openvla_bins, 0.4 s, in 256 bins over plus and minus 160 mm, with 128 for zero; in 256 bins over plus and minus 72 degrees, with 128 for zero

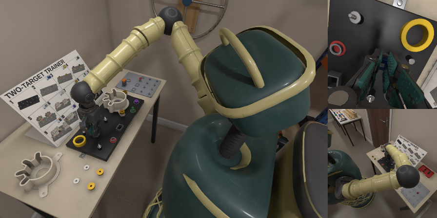R -328 101 821, -10 71 70, -95 -28 16, 13. Base. Camera 737, 9 -70 -70

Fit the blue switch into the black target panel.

128 130 130 128 128 128 1 128 128 128
